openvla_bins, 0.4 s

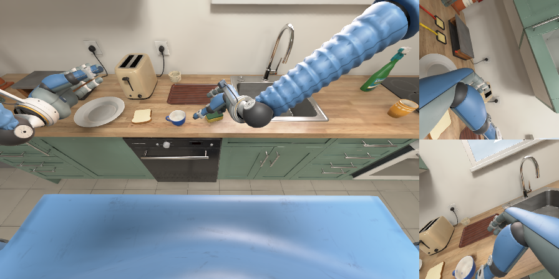R -19 -159 654, -72 12 68, 43 -70 57, 128, tips 27 -2 198, 42 152 200, 11 152 200, -19 65 106. L -457 -273 546, 65 -67 36, 69 32 -65, 154, tips 26 17 196, 37 -167 199, 7 -168 200, -22 -169 194. Camera 1486, 0 -61 -79

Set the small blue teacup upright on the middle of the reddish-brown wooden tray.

94 149 147 126 137 117 213 128 128 128 128 128 128 128 128 128 128 128 128 128 128 128 128 128 128 255 128 128 128 128 128 128 128 128 128 128 128 128
